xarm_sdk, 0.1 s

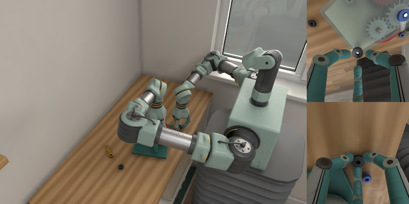R 388 -204 895, 0 0 -100, -87 50 0, 22, tips 0 -18 147, 17 9 146, -16 9 146. L 430 26 1067, 0 0 -100, 15 -99 0, 36, tips 0 26 147, 23 -13 146, -22 -13 146. Base. Camera 34 899 2039, 33 -69 -64, -90 -43 0
right.set_servo_cartesian([388.1, -203.9, 894.9, -180.0, 0.2, -120.1])
right.set_gripper_position(129)
right.move_thumb(0.0, -18.4, 146.6)
right.move_index(17.1, 9.0, 146.3)
right.move_middle(-16.1, 9.2, 146.2)
left.set_servo_cartesian([430.0, 26.2, 1066.8, -179.9, 0.1, 8.6])
left.set_gripper_position(215)
left.move_thumb(0.0, 26.2, 146.6)
left.move_index(22.6, -12.8, 146.4)
left.move_middle(-22.4, -12.9, 146.4)
base.move(0.0, 0.0, 0.0)

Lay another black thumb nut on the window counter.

right.set_servo_cartesian([387.6, -204.0, 893.8, -180.1, 0.2, -120.0])
right.set_gripper_position(146)
right.move_thumb(0.0, -21.0, 146.6)
right.move_index(18.6, 10.1, 146.4)
right.move_middle(-17.7, 10.3, 146.2)
left.set_servo_cartesian([430.0, 26.8, 1050.9, -180.0, -0.2, 1.9])
left.set_gripper_position(216)
left.move_thumb(0.0, 26.3, 146.6)
left.move_index(23.0, -12.6, 146.8)
left.move_middle(-23.2, -12.8, 146.9)
